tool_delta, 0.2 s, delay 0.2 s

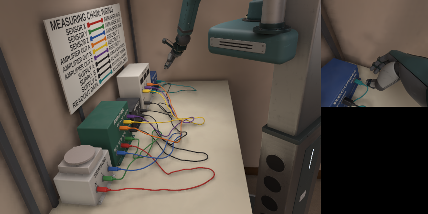R -2 430 1432, -55 84 3, 23 12 97, 26, tips 15 26 124, 24 67 125, 7 67 125. Base. Camera 567, -4 44 90, 100 9 0

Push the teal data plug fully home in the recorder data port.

R495507555501501497501t500500500i499500500m500500500 B500500500
